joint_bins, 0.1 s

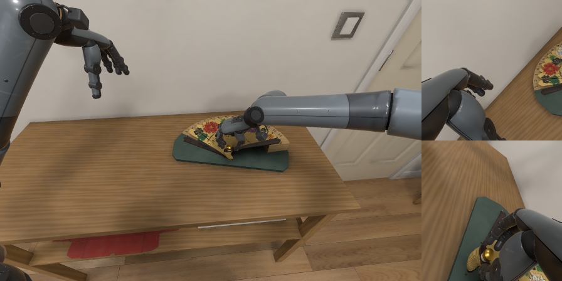R joints 93 48 -98 96 112 -32 -23, 588 9 79, 3 -1 -100, 23 97 0, 32, tips 16 23 123, 26 71 124, 6 71 124, -13 41 66. L joints 34 63 7 125 65 -108 38, 516 320 345, 0 0 -100, -100 0 0, 96, tips 17 13 122, 29 -106 123, 6 -107 125, -18 -107 121. Torso joints 628. Base. Head 8 45. Camera 131 12 565, 69 10 -71, 14 -99 0

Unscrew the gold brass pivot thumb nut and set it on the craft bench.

143 125 104 136 98 147 181 86 128 128 128 128 128 128 128 128 128 128 128 128 128 128 128 128 128 128 128 255 128 128 128 128 128 128 128 128 128 128 128 128 128 128 128 128 128 128
